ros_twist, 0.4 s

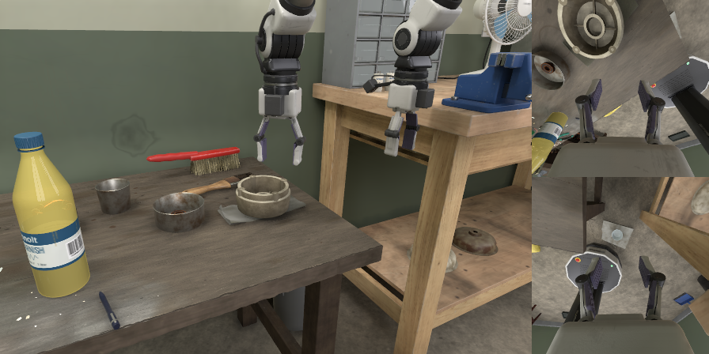R 589 -141 165, 0 0 -100, 26 -97 0, 60. L 650 124 163, 0 0 -100, -71 -71 0, 60. Camera 58 449 386, 83 -41 -37, -44 -90 0

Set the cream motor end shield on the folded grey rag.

finished: true
